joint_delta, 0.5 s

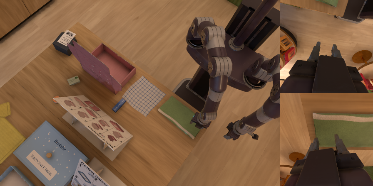R joints -43 53 23 77 -1 26 33, 382 112 58, 0 -1 -100, 19 -98 1, 54. L joints 19 26 31 117 1 5 -109, 330 281 119, 1 0 -100, -100 -2 -1, 40. Torso joints 808. Base. Camera 873 13 1355, -30 -21 -93, -64 76 4

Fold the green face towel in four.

R459593454399432600700500 L525508486479497528477497 B500500500
